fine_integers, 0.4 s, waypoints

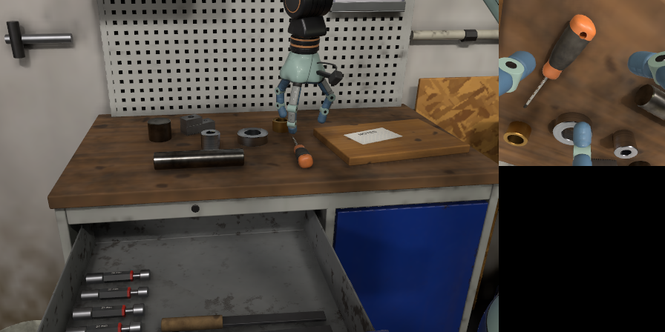R 523 -200 302, 7 -6 -100, 67 74 0, 84, tips 0 -50 146, 43 25 147, -43 25 147. Camera 10 625 607, 57 -72 -40, -78 -62 0
52264,-20017,30203,11013,28528,-462,8376,0,-5001,14644,4279,2518,14680,-4313,2524,14680

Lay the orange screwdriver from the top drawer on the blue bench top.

51104,-18543,33572,11004,28564,-460,8309,0,-5008,14632,4218,2469,14680,-4324,2570,14663
